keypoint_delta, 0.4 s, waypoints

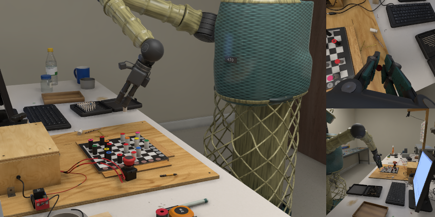R -152 436 1561, -50 86 6, 9 -1 100, 16. Camera 562, 0 29 96, 100 -1 0

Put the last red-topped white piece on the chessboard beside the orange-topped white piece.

R488520369525500447494501433
